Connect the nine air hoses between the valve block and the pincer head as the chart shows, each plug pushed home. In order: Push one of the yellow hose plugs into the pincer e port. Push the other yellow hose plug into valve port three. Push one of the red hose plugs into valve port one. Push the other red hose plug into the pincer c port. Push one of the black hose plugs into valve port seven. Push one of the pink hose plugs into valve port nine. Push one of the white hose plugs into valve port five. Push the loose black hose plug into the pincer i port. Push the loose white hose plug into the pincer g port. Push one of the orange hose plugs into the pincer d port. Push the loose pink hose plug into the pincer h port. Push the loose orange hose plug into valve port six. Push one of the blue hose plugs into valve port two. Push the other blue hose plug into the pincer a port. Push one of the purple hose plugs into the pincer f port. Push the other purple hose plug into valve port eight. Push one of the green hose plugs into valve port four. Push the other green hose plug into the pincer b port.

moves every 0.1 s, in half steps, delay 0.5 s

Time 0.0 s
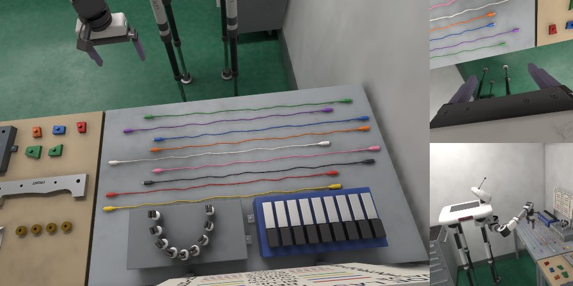C567 R428634370500600500401500490110e385610442

hold
B502502498
B509508493
B518516487
B526524481
B533531476
B539535471
B542537469
B542538469
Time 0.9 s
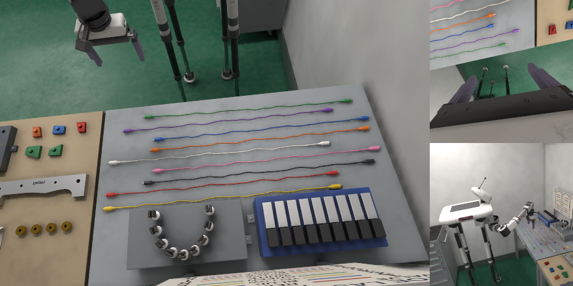C567 R427634369500600500400500491110e386610441

B541537470
B537533472
B532528476
B525522481
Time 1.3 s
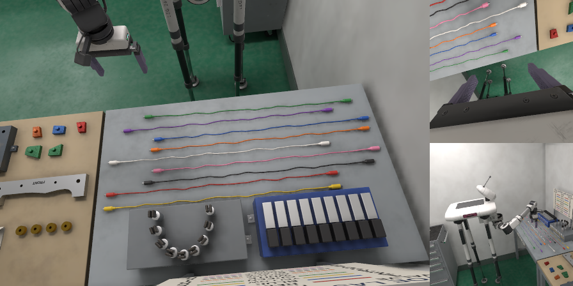C567 R431634358500600500400500498110e393610435

B517515487
B508508494
hold
hold
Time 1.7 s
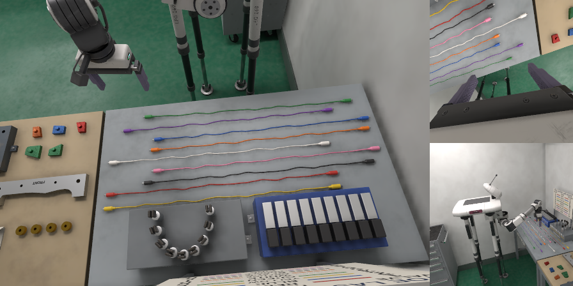C567 R433634346500600500400500507110e402610425

hold
hold
hold
hold
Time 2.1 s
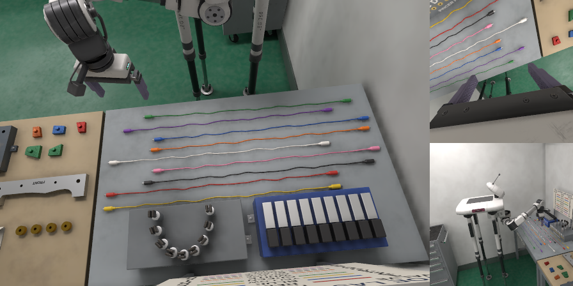C567 R433635341500600500401500510110e406610421

hold
hold
R501500499499502499500
R506502497497506497500
R509502498496510496500
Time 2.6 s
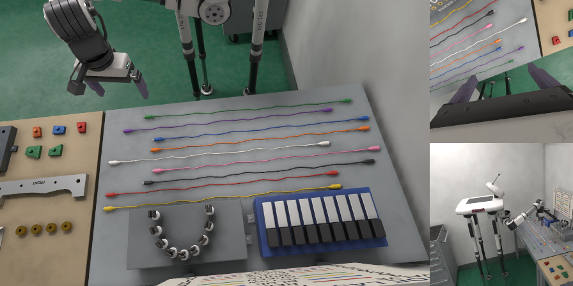C567 R433634342500600500401500510110e406610421

R510502496497514494500
R513504494496518493500e501496507
R516504491493522490500e501496510
R520504492492526488500e499500511
R523502490494528487500e499500511
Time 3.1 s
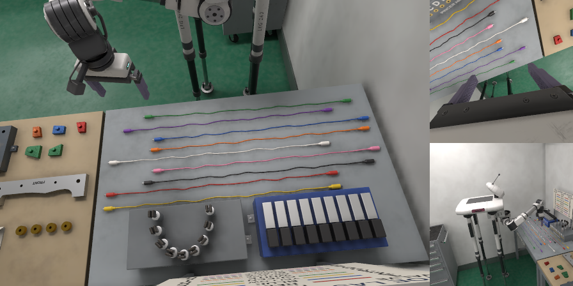C567 R434635341501600499401502513110e406610421

R527502489494532484500e499500511
R529502487492536480500e499502514
R532500487493540477500e499502517
R535500488496544474500e499502517
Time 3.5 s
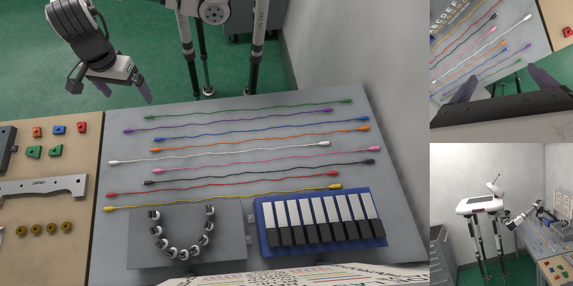C567 R437635340507600494404508527110e406610422

R536496486499546472500e499502517
R538494485499548469500e499502520
R539490484500552465500e499502523
R540488485502554460500e500502521
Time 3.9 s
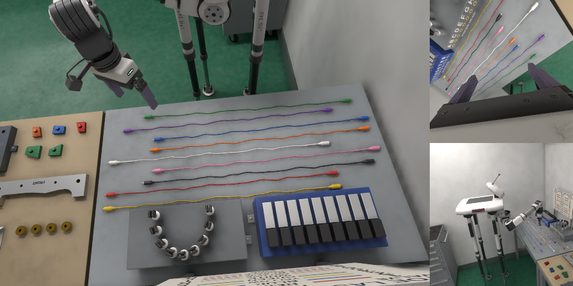C567 R443636337517598486415521549110e406610425

R540484485505556458500
R542480484508558455500
R541476482511560450500
R538474482514560447500
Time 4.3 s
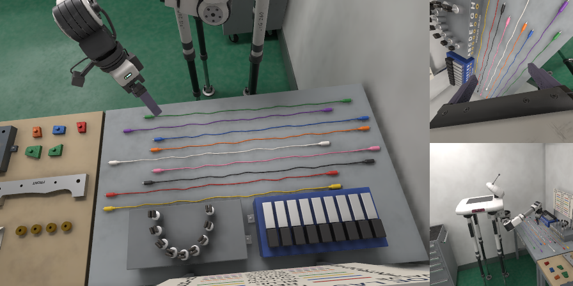C567 R451635334531592477443537573110e406610429

R533470483516560443500
R533466483520560439500
R533460483525558432500
R534454480526556422500
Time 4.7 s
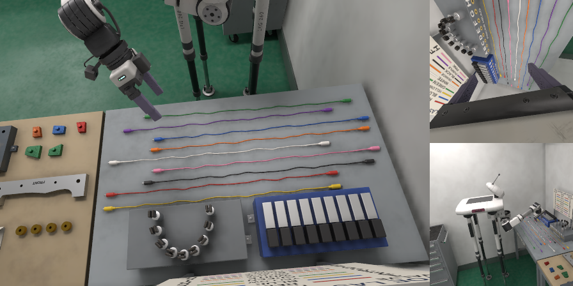C567 R459631331546581464491544589110e406611433

R538444476531554407500
R544428471537548386500
R536420462540540375500e489540494
R516424455542532373500e488540487
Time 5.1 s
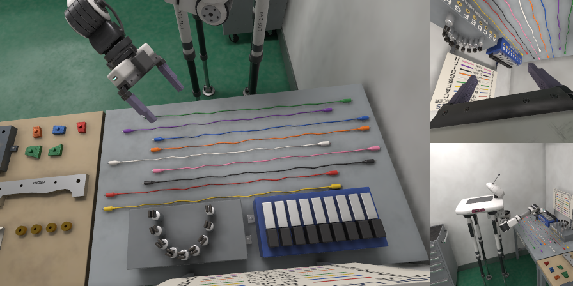C567 R467624327559564451546523586110e407611439

R494440449546530378500e488542481
R473462443550528382500e488548475
R455490438555526385500e490550474
R444520435561528385500
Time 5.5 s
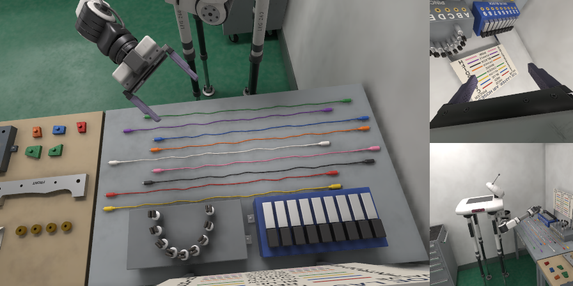C567 R475611322573529438568458560110e406614442

R438552435569528386500
R436582439575530386500
R436608447579532388500
R441628462582536391500
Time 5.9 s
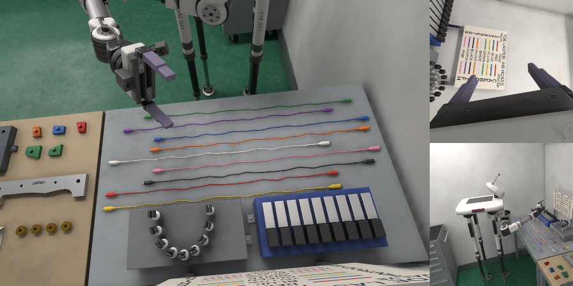C567 R473600310565490425512404524110e404622439

R451640479582538396500
R465646500580540406500
R478642514575540419500
R486632523570542434500
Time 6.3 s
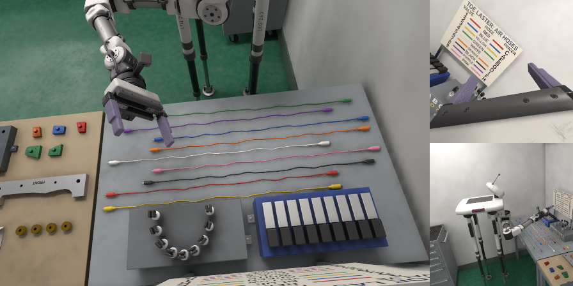C567 R459613297536491407435426482110e402632434

R487616528566540451500
R489594529560538468500
R484572528555534483500
R482556527548530494500e501470456
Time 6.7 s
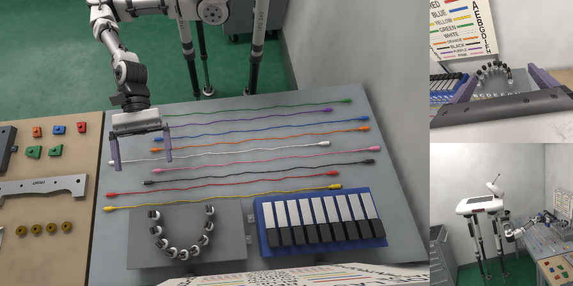C567 R450643294515529405401503485110e402639430

R480540526543528499500
R480528526538528503500e505478455
R482518525532524506500e506478459
R485514525529522506500e506478465
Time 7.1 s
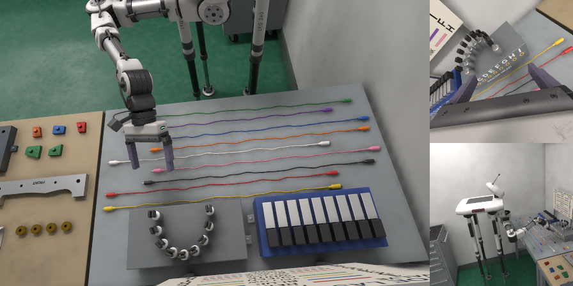C567 R448665300506565424409534522110e402641425

R486508523527520506500e507478466
R488502522522518507500e509480468
R491500519519516507500e509480471
R492498518517514506500e505486479
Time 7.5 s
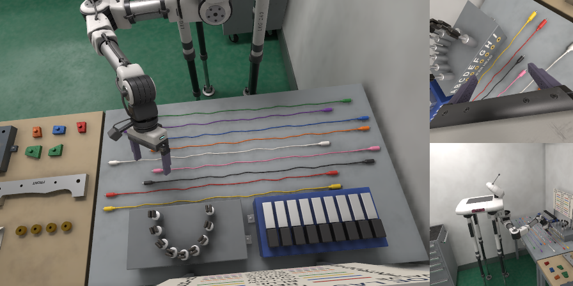C567 R444673306493584447416524549110e403635416

R494498517514512506500e505490482
R495498513510508505500
R497498508507506502500
R498498504504504502500
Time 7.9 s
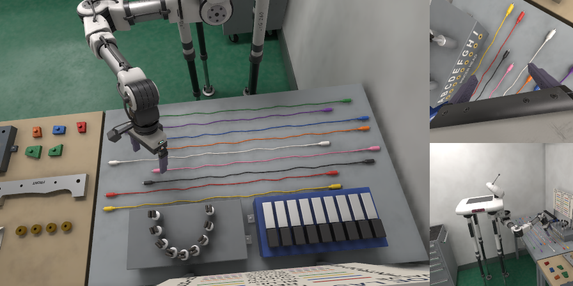C567 R441675310482592464424510564110e404631409

hold
hold
hold
R486506488501506499460
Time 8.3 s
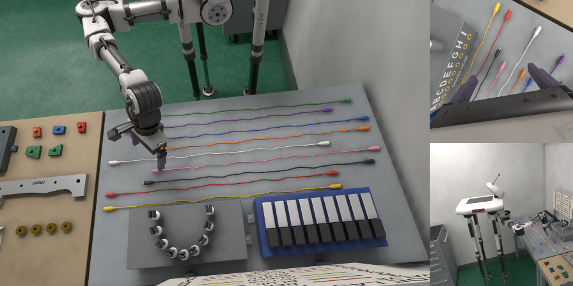C567 R440674314477594474428502570110e405628405

R469512472502512496460
R447522454502524493460
R431528439505534490500
R420532430506544489460
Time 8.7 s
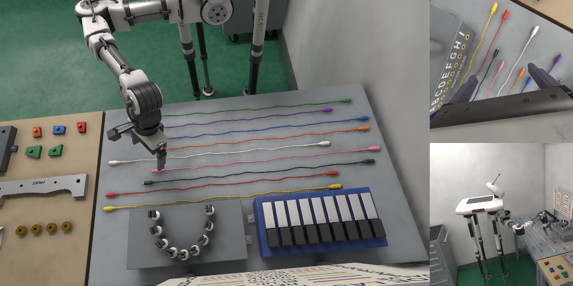C567 R440674314476594476429500571110e405627404

R417534424505550487460e526516433
R413536422505552487460e533514427
R416538425505550487460e541514420
R425544435505542490460
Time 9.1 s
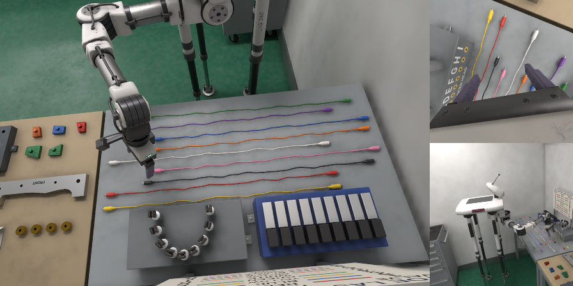C567 R431677307477595480439501579090e406630401

R439546447503532492465
R457542461502520496500
R472530475500512500500
R485518487
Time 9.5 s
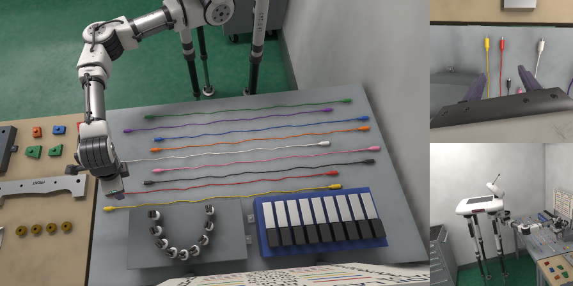C567 R414685291482598493471501596064e412633387

R493508493
R499502496
hold
hold
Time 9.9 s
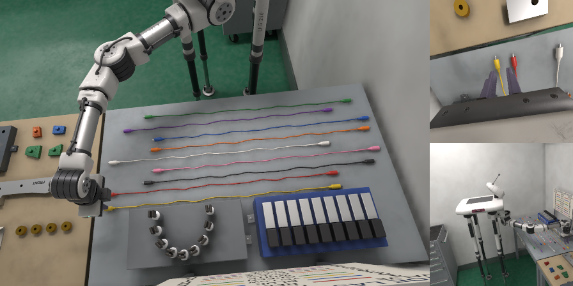C567 R402694281487599499491499600022e421638372

R500512497
R499524496
R497538494
R499542496
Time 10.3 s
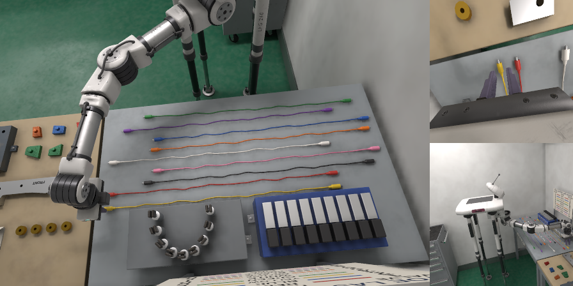C567 R401695280486599499492500600022e423639370

R499540499
R499532499
R500520500
R501508499
hold
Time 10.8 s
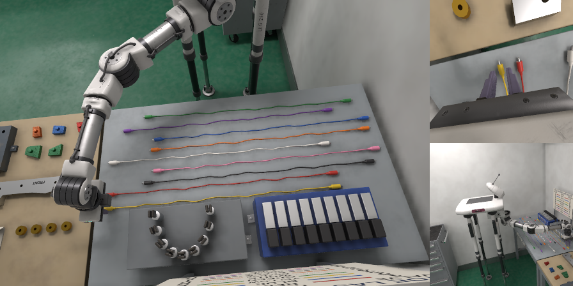C567 R401700279486599499492500600022e423641369

hold
R501508499500500500478
hold
hold
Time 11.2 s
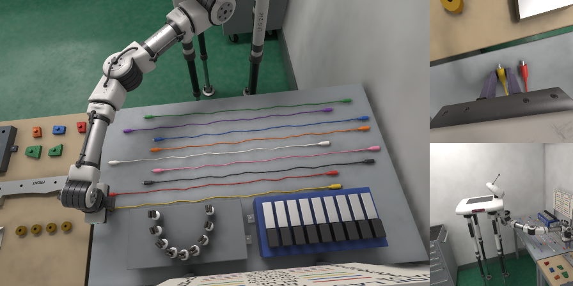C567 R401706279486599499492500600022e424645368

hold
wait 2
R504488502500498497500e496486504
R510466505500492497500
R524436508500476500500
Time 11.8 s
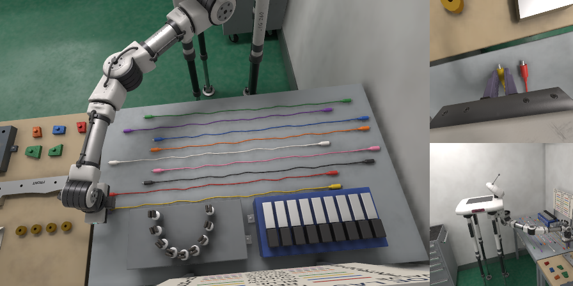C567 R401706279485599499492500600013e424645368

R540424515500460500500
R561438520500450500500
R577464525501446499500e473482538
R584486527501444499500e477490534
R584496527501444499500e482500530
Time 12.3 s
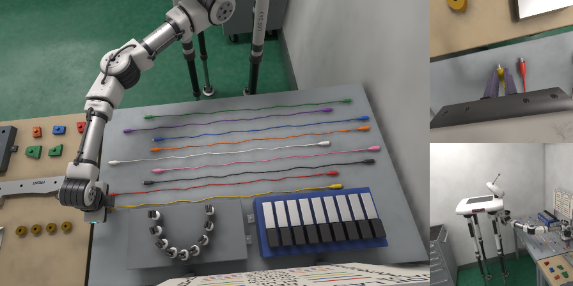C567 R402702279486599498488500599012e423642369

R584504527501444499500e484506528
R582504525500442500500e489508518
R579502525500442500500e491506517
R579502525501444499500e494502511
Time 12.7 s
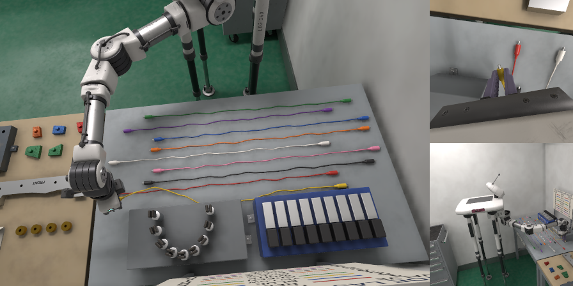C567 R416690284487599493453500588012e417638377

R579504525501444499500
R584502524501444499500
R589502524500444500500
R593506519500446500500e509502483
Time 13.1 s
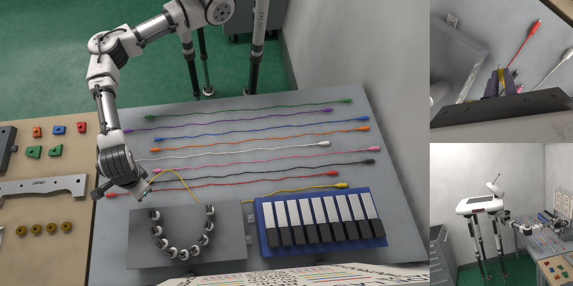C567 R433691289491599488421500561012e414638382

R581514491501452499500
R564522466501462499500
R537524458500478500500
R515518462
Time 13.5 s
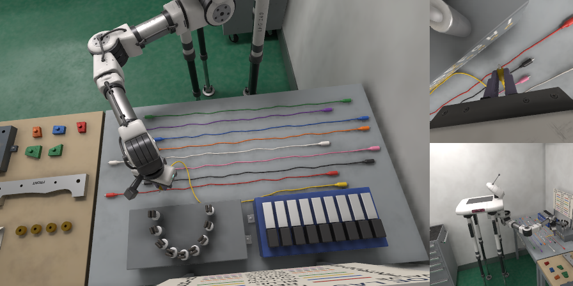C567 R450691294496599486403500525012e413639384

R501510475
R501504489
R500502497
hold
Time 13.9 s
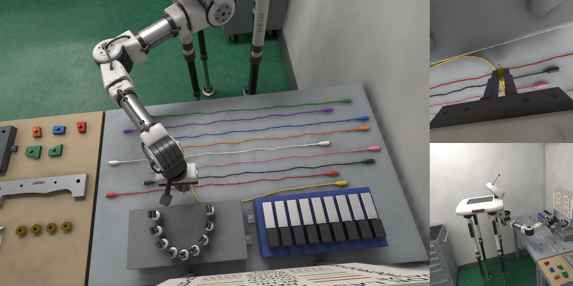C567 R466694291501599487400500493012e417641377

hold
R501500489
R501502480
R502502479
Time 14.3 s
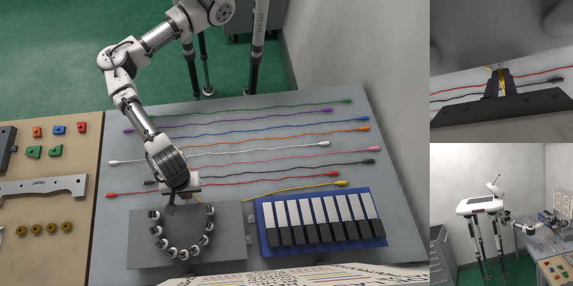C567 R467696287501599486400500492012e420642373

R501502483
R501502483
R501502480
R500502479
R501502477
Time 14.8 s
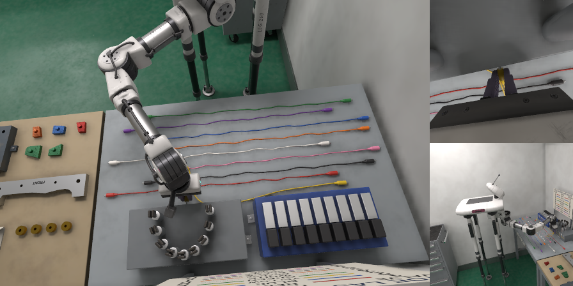C567 R467697285501599486400500492012e421642371

hold
hold
R499502493
R499502501
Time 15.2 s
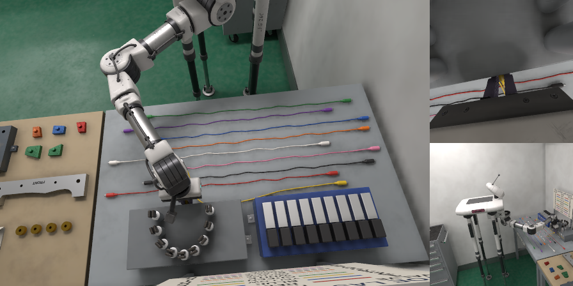C567 R467697282501599487400500492012e423643369

R498502504
hold
hold
hold
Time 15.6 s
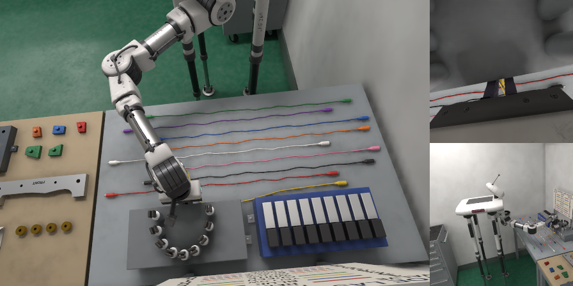C567 R467697281501599488400500492012e425643368

R500502503501500499514
R500502503501500499509
hold
R499500501
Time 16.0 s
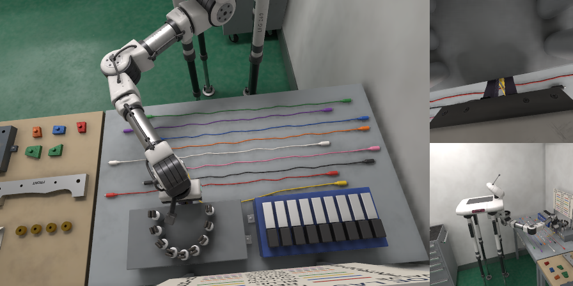C567 R467697281501599486400500492012e423643369

hold
hold
R500498503
R500482508
